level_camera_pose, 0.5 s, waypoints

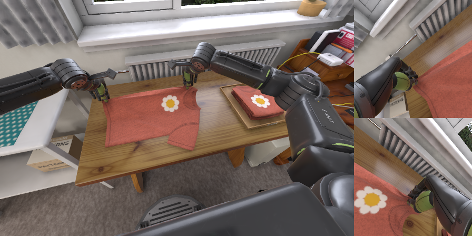R 47 416 532, -1 100 2, -23 -2 97, 0, tips 15 32 124, 21 47 125, 5 48 126, -12 47 122, -28 49 109. L -310 414 437, -1 100 2, 24 2 -97, 0, tips 15 -39 125, 22 -52 126, 3 -48 125, -12 -47 122, -28 -49 109. Base. Head -14 52. Camera 506, 0 79 62, 100 0 0
R512604383499600502477498597000t500500500i500500500m500500500r500500500l500500500 L422604359499600502524502403000t500500500i500500500m500500500r500500500l500500500 B500500500 E500500

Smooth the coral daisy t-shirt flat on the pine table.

R511610387499600502478498597000t505540479i497478488m500487493 L421609364499600502524502403000t506457474i496528486m503512493
